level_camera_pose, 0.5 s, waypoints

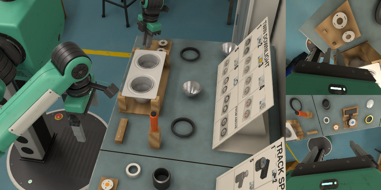R -194 749 599, 0 100 0, -19 0 -98, 110. L -49 1014 1214, -18 98 -12, 55 0 -83, 18. Base. Camera 1868, -5 74 67, 100 6 0
R452687400500600500481500402110 L488753553482598488555500417018 B500500500

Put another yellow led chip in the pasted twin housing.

L489752557503600502532501405016
